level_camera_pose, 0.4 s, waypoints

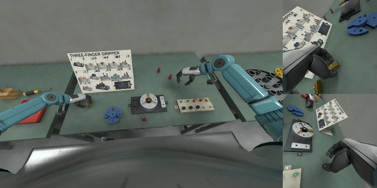R 269 478 388, 0 100 0, -81 0 58, 30, tips 15 24 125, 24 69 126, 7 70 125. L -399 622 300, 0 100 0, -66 0 -75, 30, tips 15 -24 124, 24 -69 125, 7 -69 125. Base. Camera 651, 0 85 53, 100 0 0
R567620347500600500419500558030t500500500i500500500m500500500 L400655325500600500434500425030t500500500i500500500m500500500 B500500500

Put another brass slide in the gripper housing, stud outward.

L400657325500600500434500425026t500498500i500502500m500504500
